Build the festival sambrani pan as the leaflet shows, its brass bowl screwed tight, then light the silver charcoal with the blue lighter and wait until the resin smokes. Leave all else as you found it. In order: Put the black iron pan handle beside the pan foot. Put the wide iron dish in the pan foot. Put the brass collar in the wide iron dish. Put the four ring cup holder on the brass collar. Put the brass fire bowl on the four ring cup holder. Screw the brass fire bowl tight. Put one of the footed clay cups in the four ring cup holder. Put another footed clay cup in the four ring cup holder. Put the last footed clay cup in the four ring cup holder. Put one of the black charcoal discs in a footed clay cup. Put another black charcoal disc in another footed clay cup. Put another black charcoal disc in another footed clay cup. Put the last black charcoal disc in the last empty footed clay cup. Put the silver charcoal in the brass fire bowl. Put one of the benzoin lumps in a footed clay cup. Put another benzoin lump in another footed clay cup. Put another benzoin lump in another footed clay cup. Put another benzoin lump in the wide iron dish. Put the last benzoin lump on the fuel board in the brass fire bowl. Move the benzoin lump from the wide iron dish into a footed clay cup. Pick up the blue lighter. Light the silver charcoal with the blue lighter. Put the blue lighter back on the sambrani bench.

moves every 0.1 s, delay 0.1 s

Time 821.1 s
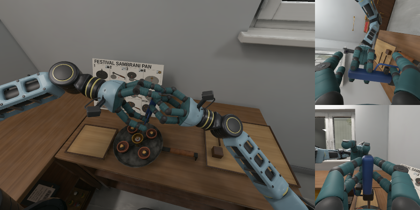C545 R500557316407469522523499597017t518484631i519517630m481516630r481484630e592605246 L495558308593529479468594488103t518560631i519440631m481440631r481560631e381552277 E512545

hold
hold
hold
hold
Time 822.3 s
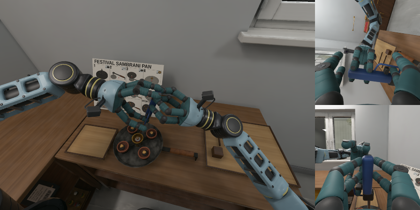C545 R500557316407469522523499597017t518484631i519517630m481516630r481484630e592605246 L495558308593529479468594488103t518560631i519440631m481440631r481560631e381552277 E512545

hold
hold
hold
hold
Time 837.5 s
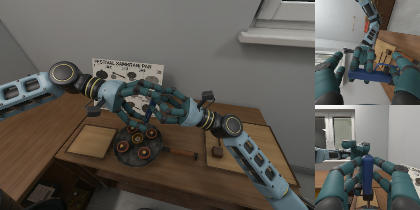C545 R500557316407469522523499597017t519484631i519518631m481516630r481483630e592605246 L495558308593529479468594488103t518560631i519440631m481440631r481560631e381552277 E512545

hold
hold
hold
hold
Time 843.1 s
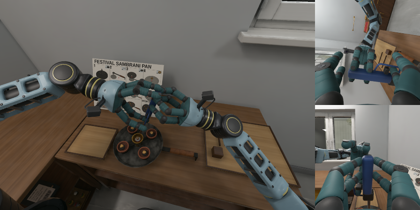C545 R500557316407469522523499597017t518484631i519517630m481516630r481483630e592605246 L495558308593529479468594488103t518560631i519440631m481440631r481560631e381552277 E512545

hold
hold
hold
hold
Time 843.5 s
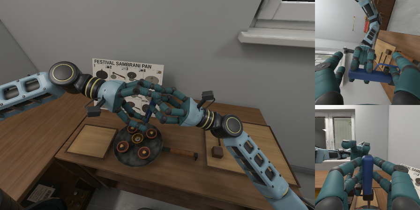C545 R500557316407469522523499597017t518484631i519517630m481516630r481483630e592605246 L495558308593529479468594488103t518560631i519440631m481440631r481560631e381552277 E512545

hold
hold
hold
hold
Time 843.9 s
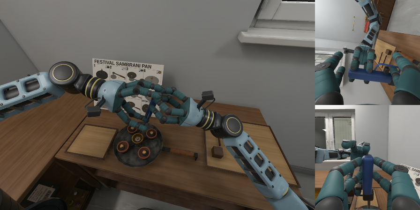C545 R500557316407469522523499597017t518484631i519517630m481516630r481483630e592605246 L495558308593529479468594488103t518560631i519440631m481440631r481560631e381552277 E512545

hold
hold
hold
hold
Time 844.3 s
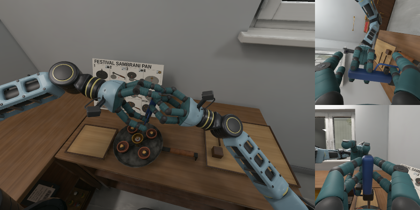C545 R500557316407469522523499597017t518484631i519517630m481516630r481483630e592605246 L495558308593529479468594488103t518560631i519440631m481440631r481560631e381552277 E512545

hold
hold
hold
hold
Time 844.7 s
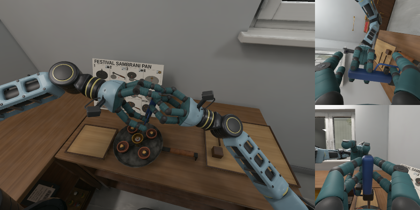C545 R500557316407469522523499597017t518484631i519517630m481516630r481483630e592605246 L495558308593529479468594488103t518560631i519440631m481440631r481560631e381552277 E512545

hold
hold
hold
hold
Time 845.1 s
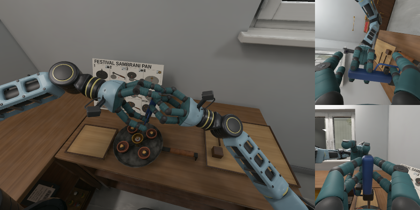C545 R500557316407469522523499597017t518484631i519517630m481516630r481483630e592605246 L495558308593529479468594488103t518560631i519440631m481440631r481560631e381552277 E512545

hold
hold
hold
hold
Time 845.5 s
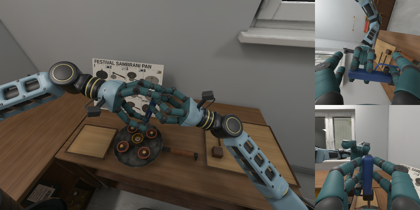C545 R500557316407469522523499597017t518484631i519517630m481516630r481483630e592605246 L495558308593529479468594488103t518560631i519440631m481440631r481560631e381552277 E512545

hold
hold
hold
hold
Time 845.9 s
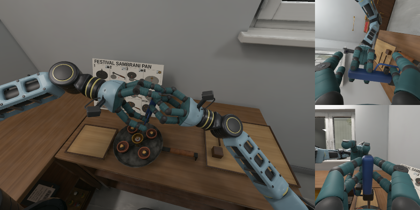C545 R500557316407469522523499597017t518484631i519517630m481516630r481483630e592605246 L495558308593529479468594488103t518560631i519440631m481440631r481560631e381552277 E512545

hold
hold
hold
hold
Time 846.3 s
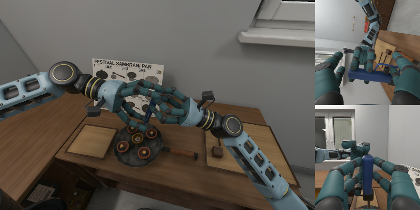C545 R500557316407469522523499597017t518484631i519517630m481516630r481483630e592605246 L495558308593529479468594488103t518560631i519440631m481440631r481560631e381552277 E512545

hold
hold
hold
hold
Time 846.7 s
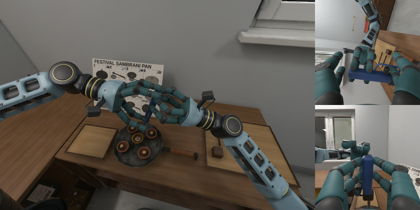C545 R500557316407469522523499597017t518484631i519517630m481516630r481483630e592605246 L495558308593529479468594488103t518560631i519440631m481440631r481560631e381552277 E512545

hold
hold
hold
hold
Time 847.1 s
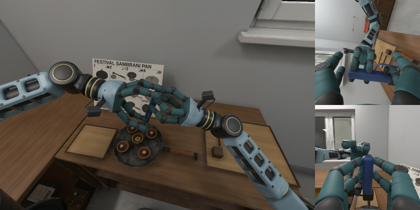C545 R500557316407469522523499597017t518484631i519517630m481516630r481483630e592605246 L495558308593529479468594488103t518560631i519440631m481440631r481560631e381552277 E512545

hold
hold
hold
hold
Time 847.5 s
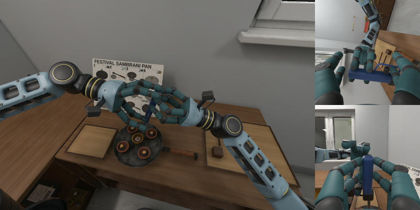C545 R500557316407469522523499597017t518484631i519517630m481516630r481483630e592605246 L495558308593529479468594488103t518560631i519440631m481440631r481560631e381552277 E512545

hold
hold
hold
hold
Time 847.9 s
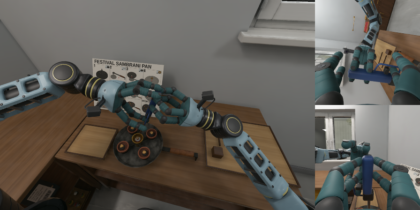C545 R500557316407469522523499597017t518484631i519517630m481516630r481483630e592605246 L495558308593529479468594488103t518560631i519440631m481440631r481560631e381552277 E512545

hold
hold
hold
hold
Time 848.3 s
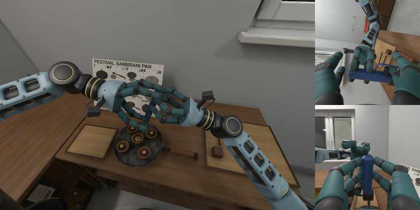C545 R500557316407469522523499597017t518484631i519517630m481516630r481483630e592605246 L495558308593529479468594488103t518560631i519440631m481440631r481560631e381552277 E512545

hold
L498499499
L495498499
L491496500
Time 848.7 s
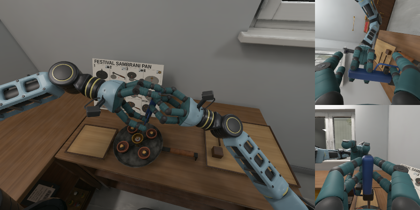C545 R500557316407469522523499597017t518484631i519517630m481516630r481483630e592605246 L494558308593529479468594488103t518560631i519440631m481440631r481560631e381552276 E512545

L488495501
L483493503
L479493503
L476493503
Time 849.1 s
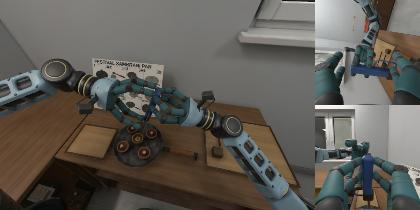C545 R500557316407469522523499597017t518484631i519517630m481516630r481483630e592605246 L489556309593529479468594488103t518560631i519440631m481440631r481560631e380550272 E512545

R501499498 L474495502500500501500
R503499498500500499500 L473498501501500503500
R504498497499500496500 L474501499501500506500
R507497496499500493500 L474503497502500507500
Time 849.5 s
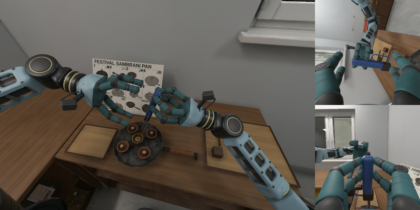C545 R501557316407471522523500597017t518484631i519517630m481516630r481483630e593604246 L480556310593532480466593489103t518560631i519440631m481440631r481560631e378549266 E512545

R510496494498500490500 L474505497502500508500
R513495492497500487500 L473506496502501508500
R515494491497500484500 L473507496502501508500
R517493491496500482500 L473507496501501508500e497500486
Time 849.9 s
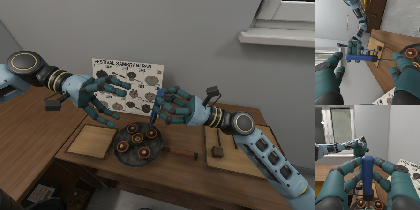C545 R503557314404482522523499597017t518484631i519517630m481516630r481483630e600599247 L472557309590539480459591491103t518560631i519440631m481440631r481560631e376547262 E512545

R518493490496500481500 L473507496501500508500
R519493490496500481500 L473507496501500509500
R519494490496500480500 L474506496502500509500
R520496490496500480500 L474506496502500508500
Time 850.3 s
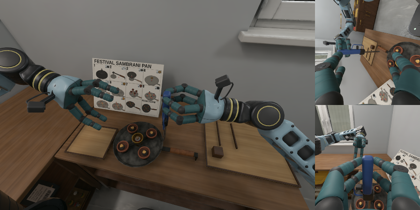C545 R509555311403504523523499597017t518484631i519517630m481516630r481483630e611585249 L463559309586547481451587492103t518560631i519440631m481440631r481560631e375546256 E512545

R520498489496500480500 L473507496502501508500
R521502488496500480500 L473507496502501508500
R521505488496500480500e513471495 L473507496501500508500
R522511487496500480500 L473507496501500508500e499500489
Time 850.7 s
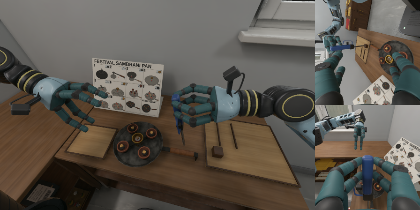C545 R516555308406527522523499597017t518484631i519517630m481516630r481483630e617574248 L454562308582555482444582494103t518560631i519440631m481440631r481560631e375545251 E512545

R522516487496500480500 L473507496501500508500
R523522486496499479500 L475506496502501508500
R524526485496499479500 L476506497502500508500
R525529485496499479500 L480505497501500507500
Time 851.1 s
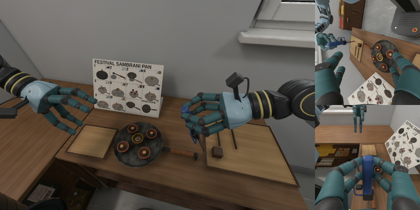C545 R524563303416551520522498597017t518484631i519517630m481516630r481483630e621566244 L444566307576563483436577496103t518560631i519440631m481440631r481560631e375546247 E512545

R525530485496500480500 L483504497501500506500
R525530485496500480500 L488503497
R524529485496500479500 L491502498
R524529485495499479500 L495501498
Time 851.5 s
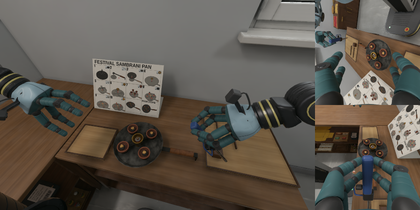C545 R532572299428567518522498598017t518484631i519517630m481516630r481484630e623564241 L439567307573566484433574496103t518560631i519440631m481440631r481560631e375545245 E512545

R525530486495499479500 L498500499500500501500
R525530486495499479500
R525531485496500479500
R527531485496500480500
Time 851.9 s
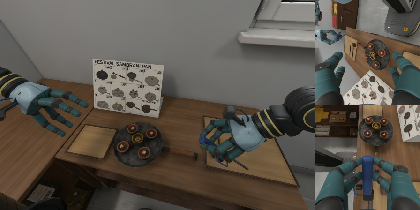C545 R540583294445583513521498598017t518484631i519517630m481516630r481484630e624562239 L439567307573567484432573496103t518560631i519440631m481440631r481560631e375545245 E512545

R529533485497500481500
R532535485497499483500
R535538484497499484500
R536539483497499485500
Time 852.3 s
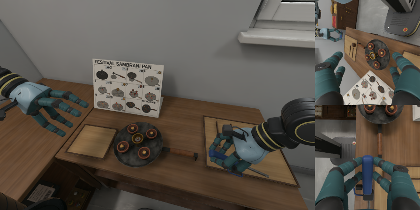C545 R550594290463593510520498598017t518484631i519517630m481516630r481484630e625561235 L439567307573567484432573496103t518560631i519440631m481440631r481560631e375545245 E512545

R537540483497499486500
R537540483497499486500
R538540483497499486500
R537540483497499485500 L500500499
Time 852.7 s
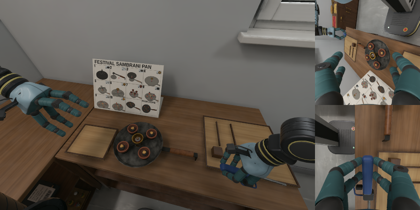C545 R562608284478597506519498598017t518484631i519517630m481516630r481484630e626560226 L438567307573567484432573496103t518560631i519440631m481440631r481560631e375545245 E512545

R537540483497499485500t501525488i499462476m499460471r499540471
R534539484497499486500
R530537486497500487500
R523536490498500490500
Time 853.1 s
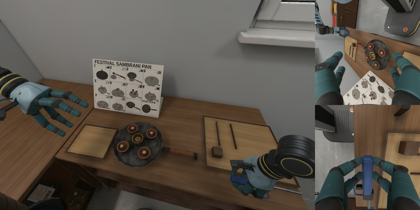C545 R575623279495600502517499598017t519484631i519517630m481516630r481483630e627558219 L438567307573567484432573496103t518560631i519440631m481440631r481560631e375545245 E512545

R515535493
R508531496
R504526498
R501519499
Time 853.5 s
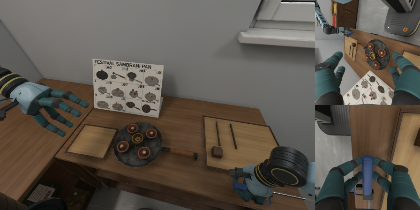C545 R579632277500600500517500598017t519484631i519517630m481516630r481483630e626560219 L438567307573567484432573496103t518560631i519440631m481440631r481560631e375545245 E512545

R501513499
R500507499
hold
hold
